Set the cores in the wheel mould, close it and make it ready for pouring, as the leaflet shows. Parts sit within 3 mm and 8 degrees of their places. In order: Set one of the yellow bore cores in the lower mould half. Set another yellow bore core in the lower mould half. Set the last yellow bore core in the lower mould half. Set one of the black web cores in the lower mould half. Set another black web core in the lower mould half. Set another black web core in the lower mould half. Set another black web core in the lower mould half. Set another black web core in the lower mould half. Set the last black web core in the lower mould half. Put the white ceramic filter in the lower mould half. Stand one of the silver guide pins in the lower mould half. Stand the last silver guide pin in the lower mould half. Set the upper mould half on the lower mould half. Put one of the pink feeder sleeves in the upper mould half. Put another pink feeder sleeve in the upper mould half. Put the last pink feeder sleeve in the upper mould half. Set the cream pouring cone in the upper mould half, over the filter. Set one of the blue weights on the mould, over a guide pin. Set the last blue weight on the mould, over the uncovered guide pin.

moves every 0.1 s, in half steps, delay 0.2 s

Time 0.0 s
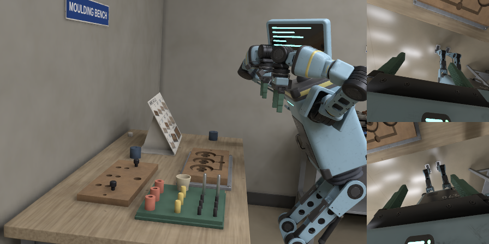C510 R602546723501600498511502599110e592517797 L598549634500600500507500600110e658514590

hold
R497500508
R492500517500502500500e504496521
R479500537500504500500e515482547
R469500560500506500500e526472568
R462500579500508500500e530482586
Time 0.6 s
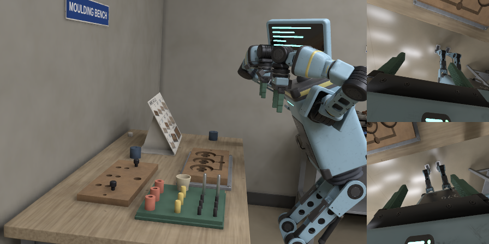C510 R601546726501600498511502599110e592517799 L598549634500600500507500600110e658514590

R457500593500508500500e535490592
R456500600500508500500e537500594
R459498602500510500500e531514584
R462500602503510500500e539510580
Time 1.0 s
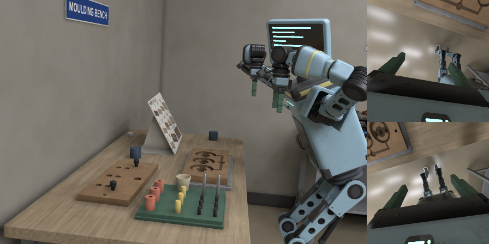C510 R592546744501600498517502599110e599513816 L598549635500600500507500600110e658514590

R464502603503510500500e546506575
R468500604502510501500e544516571
R471498607500510500500e542524567
R476502607500510500500e543528563
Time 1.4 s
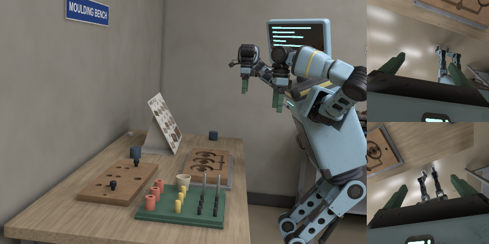C510 R584546766501600498524501597110e607515834 L598549634500600500507500600110e658514590

R480500608502510501500e552514557
R486500607502510501500e555510553
R490498608502508501500e555516550
R494500609501508498500e550524546
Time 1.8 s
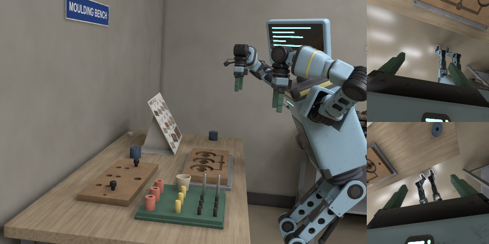C510 R579546789500600498531502595110e617520848 L598549635500600500507500600110e658514590

R500500608501510498500e548528542
R504504609502510501500e551528539
R510512606502510501500e555528537
R510530596500508500500e554530534
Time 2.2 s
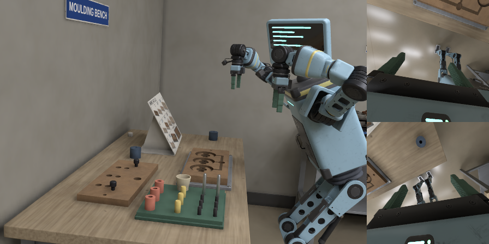C510 R578546813500600498538501593110e629525858 L598549635500600500507500600110e658514590

R509558580501506498500e551538532
R507584556503504500500
R504600531502504501500
R502600514
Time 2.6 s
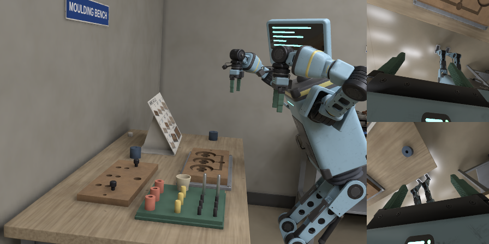C510 R580555832500600498543501590110e640532866 L598549635500600500507500600110e658514590

R500590503
R501570498
R501546498
R500524500
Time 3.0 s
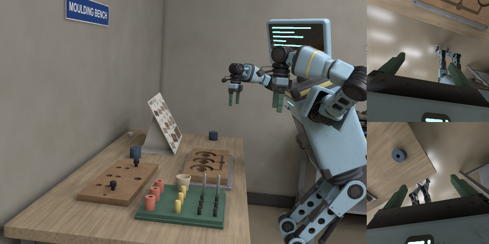C510 R581576835500600499544501590110e646541870 L598549635500600500507500600110e658514590

R500508500
hold
hold
hold
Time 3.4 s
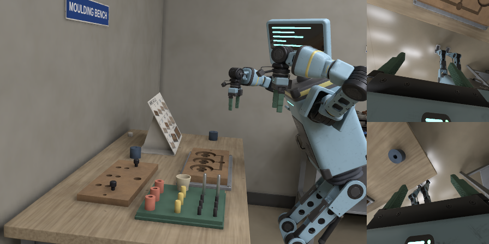C510 R581580835500600499544501590110e647543870 L598549634500600500507500600110e658514590

L498500499
L498502496502498501500
L495502494504496501500
L493504490507492500500e503514492
L491506486509490502500e506518492
L488508483510490503500e506524489
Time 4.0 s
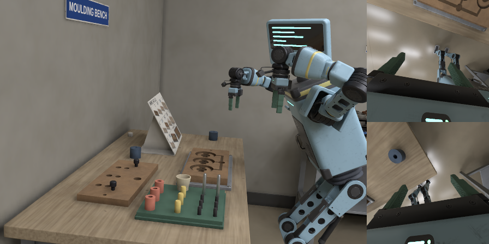C510 R581580835500600499544501590110e647543870 L598549633499600502504498600110e658515589

L485510481513488503500e503530487
L481512478513486503500e501534486
L480516477514484501500e498540486
L475520476517484501500e495542486
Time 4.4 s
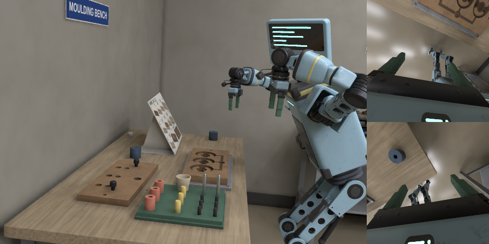C510 R581580835500600499544501590110e648543870 L595551630497599511496489599110e659520587

L473524477517484501500e493546487
L470528477518484499500e490548487
L467532480518484499500e483550489
L464534485517486498500e477550490
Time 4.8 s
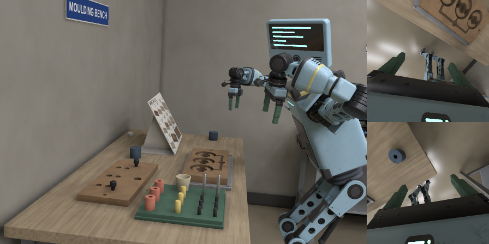C510 R581580835500600499544501590110e648543870 L589556625495597523484476596110e658530583

L460538490516488495500e470550492
L455542496516488495500e466550494
R500502500 L452544501515488494500e460548497
L450542507512490494500
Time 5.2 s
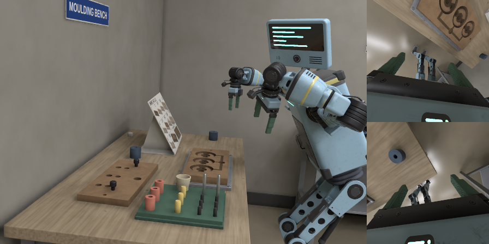C510 R581580835500600499544501590110e648543870 L581564622495593535473465590110e653541581

L447546513509492492500
L445544519507492490500
L445542523504494491500e440530512
L445538526502496491500e447500513
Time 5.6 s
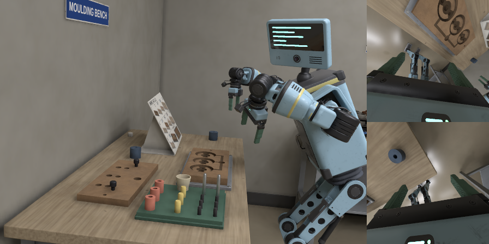C510 R581580835500600499544501590110e648543870 L570573624497590543465459584110e643551582

L444534530496496492500e444496517
L442534533493496492500e435498523
L446530531490496493500e438496525
L449522527489496494500e442488526
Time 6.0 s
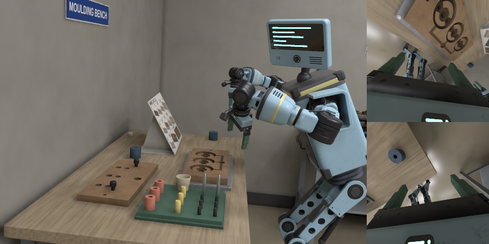C510 R581580835500600499544501590110e647543870 L558581630502590543460462583110e630554585

L453516525486498495500e447480527
L457512520482498497500e451478528
L459506517481496498500e457474527
L460502512480496500500e458468528
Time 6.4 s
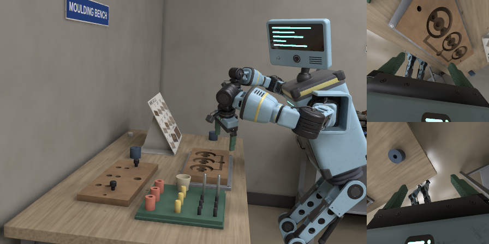C510 R581580835500600499544501590110e647543870 L548586635506594535456471585110e617552591

L462500506482496501500e465468526
L466494502480496503500e472466524
Re500494500 L470492497480496503500e474468521
L472488497482494504500e479470521
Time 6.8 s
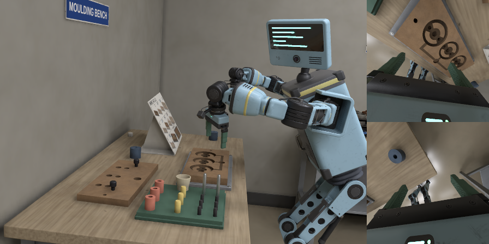C510 R581580835500600499544501590110e647543870 L539586638505598521454484587110e608545597

Re501492498 L475488496483494502500e481470521
L478490493485496503500e485472519
L483488492488496503500e488476516
L486486492490496503500e494482511
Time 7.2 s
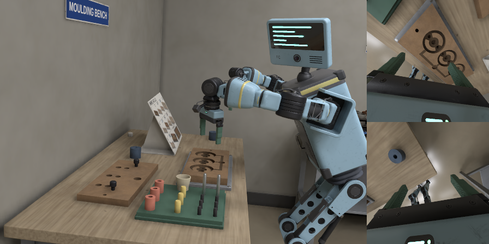C510 R581580835500600499544501590110e648542870 L533584637503600508451495587110e604539602

L490490493492498501500e496486509
L494494495493498502500
L496498499
hold
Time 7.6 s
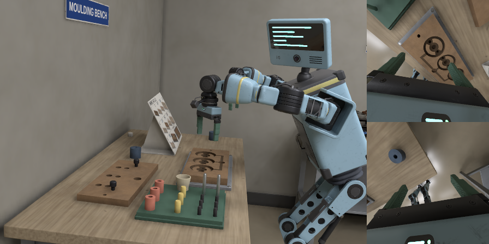C510 R581580835500600499544501590110e648542870 L531581635501600501449500586110e602534605

hold
L500510500500500500460
L500522500500500500460
L501542498500500500460
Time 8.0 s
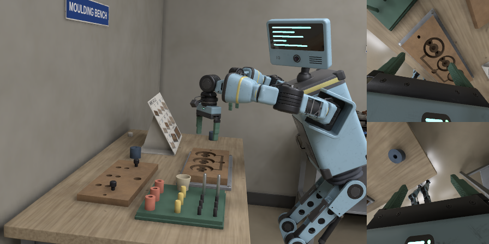C510 R581580835500600499544501590110e648542870 L530581635500600500448500586110e601534605

L500558500500500500460
L500568500500500500460
L500564500
L501548498
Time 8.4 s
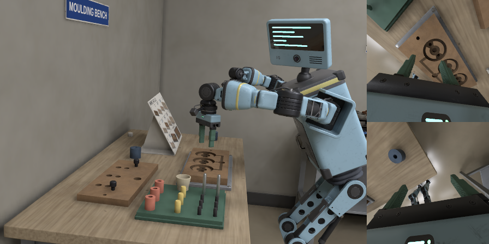C510 R581580835500600499544501590110e648542870 L530591635500600500448500586054e601537604

L500530500
L500514500
hold
L500500500
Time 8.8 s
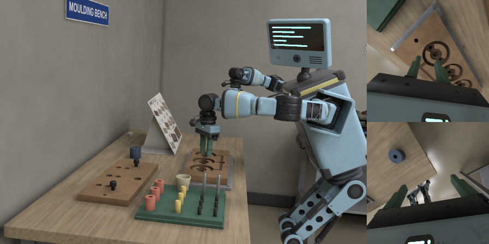C510 R581580835500600499544501590110e648542870 L531600635500600500448500586036e601542604

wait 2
B505504504
B515510510
B526518517
B535525522
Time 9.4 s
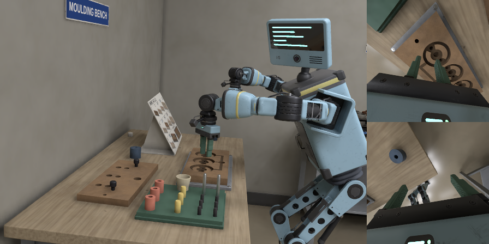C510 R579580834499600499543501590110e647542870 L530600633500600499448500585036e601542603

B541530527
B546533531
B548534532
B548534532
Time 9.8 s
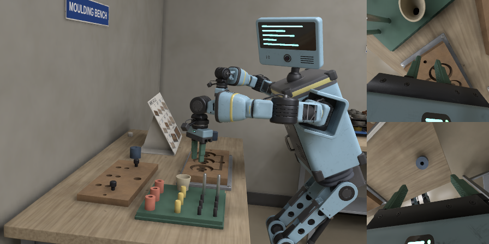C510 R555580816500600499537501593110e623542858 L521601613500600500442500581036e595542589

B545533530
B540529527
B532523522
B523517516
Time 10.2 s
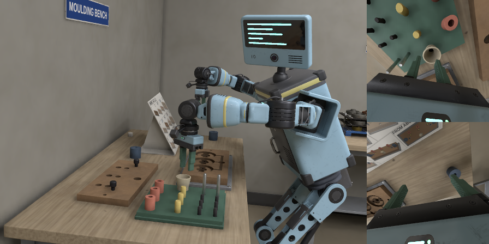C510 R525580790500600499528501596110e589542839 L510601585500600500435500576036e587542568

B514510509
hold
hold
hold
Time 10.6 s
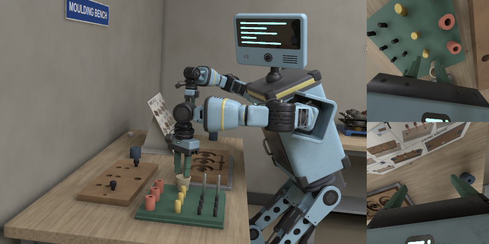C510 R513580778500600499524501597110e572542827 L507601572500600500431500573036e583542557

hold
hold
hold
hold
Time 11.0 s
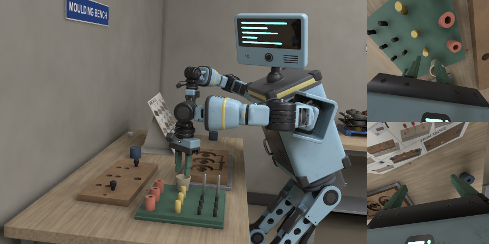C510 R514580779500600499524501597110e572542827 L508600573500600500432500573036e583542557

hold
L506506499
L510514497497500500500
L508528496
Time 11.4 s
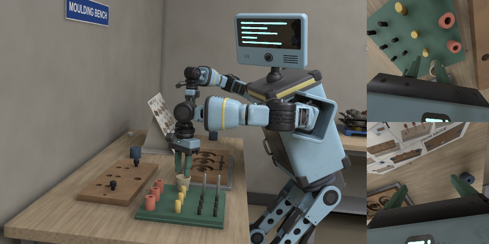C510 R514580779500600499524501597110e572542827 L508601572500600500432500573036e583542557

L504538498
L501536498
L501524498
L500512500
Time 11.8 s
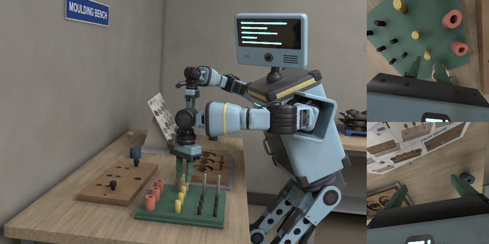C510 R514580778500600499524501597110e572542827 L509607572500600498432501573036e584544556

hold
hold
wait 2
L502506501
L502514501
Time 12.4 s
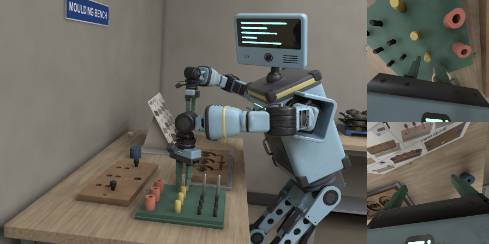C510 R514580778500600499524501597110e572542827 L509609572500600499432501573036e584545556

L502524501
L500530500
L500526500
L500518500
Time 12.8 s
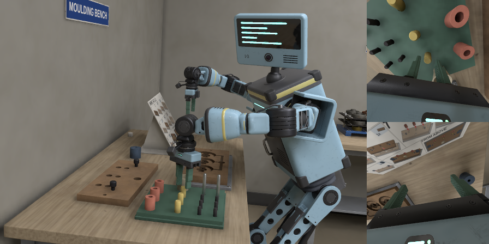C510 R514580778500600499524501597110e572542827 L509613572500600499432501573036e584546556

hold
hold
hold
L500500500500500500464
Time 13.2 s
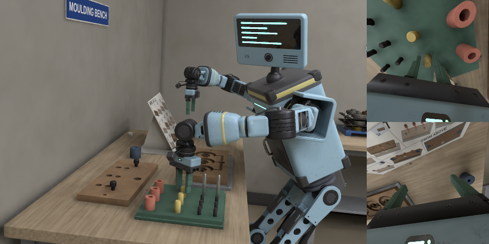C510 R514580778500600499524501597110e572542827 L509616572500600499432501573036e584548556

hold
hold
hold
hold
hold
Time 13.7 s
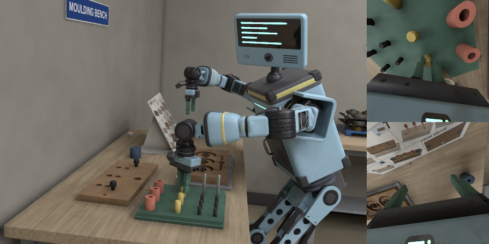C510 R514580778500600499524501597110e572542827 L509616572500600499432501573018e584548556

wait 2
L500488500
L500474500
L500452500
L501436506
L504426521e504468501
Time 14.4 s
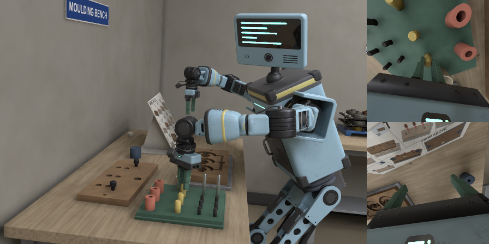C510 R514580778500600499524501597110e572542827 L509613572500600499432501573018e584547556

L508428542e499466504
L514448571e492474507
L518474595e486484512
L520492606e481486515
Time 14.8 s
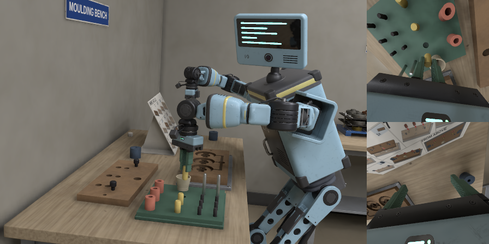C510 R514580778500600499524501597110e572542827 L510597578499600498431501573018e585541556

L520498609
L522500610
L522500610500500500500
L522500610
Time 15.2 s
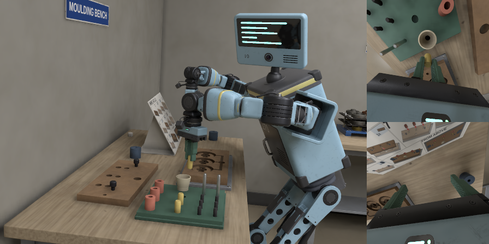C510 R514580778500600499524501597110e572542827 L515596601500600498431501573018e581538559

L520502609
L520500609500500500500e449486549
L520500609e449482557
L522500610e449484559
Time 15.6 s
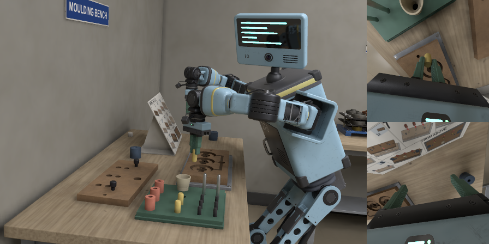C510 R514580778500600499524501597110e572542827 L519596625499600498431501573018e572536566

L522502610e449490567
L520496609500500500500e451484573
L521502607
L520498609
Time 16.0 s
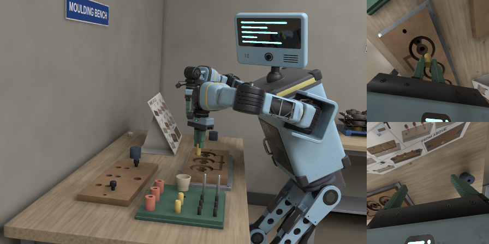C510 R514580778500600499524501597110e572542827 L524596649499600498431501573018e561533579

L520500609500500500500
L520500609
L520502609e473490595
L520508606e477498596
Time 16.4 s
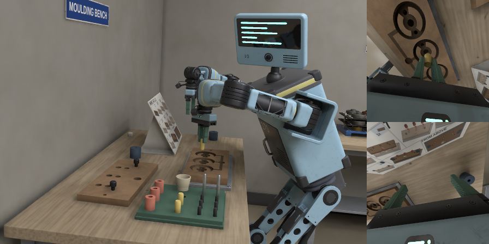C510 R514580778500600499524501597110e572542827 L529595673500600497431502573018e551531597

L519516597e483504588
L513536568e485518566
L507550540
L502546517
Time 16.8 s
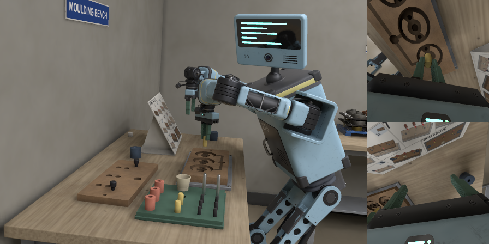C510 R514580779500600499524501597110e572542827 L533598694500600497431502573018e546531618

L500532503
L501516498
L501506498
hold
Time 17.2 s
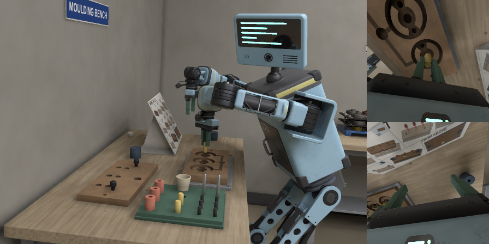C510 R514580778500600499524501597110e572542827 L534607698500600497431502573018e544536624

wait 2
L500502500
L500506500
L502508501502500501500
L502510501
L503510500503500500500
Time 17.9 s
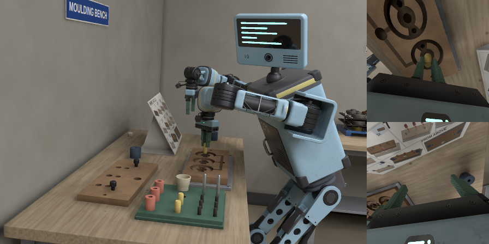C510 R514580778500600499524501597110e572542827 L534608698500600497431502573018e544537624

L504510501503500500500
L502510501
L500510500
L500510500
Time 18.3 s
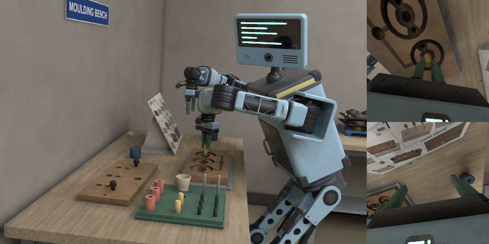C510 R514580778500600499524501597110e572542827 L535610698499600499431500573018e544538623

L500512500
L500512500
L500510500
L498512499
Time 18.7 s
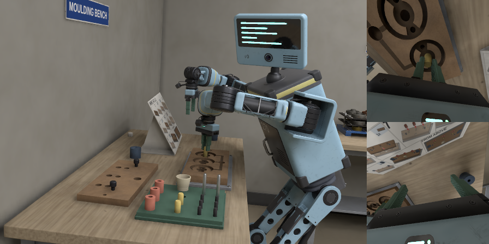C510 R514580778500600499524501597110e572542827 L535612698499600499431500573018e544539623

L498512499
L498510499
L498510499
L498508499
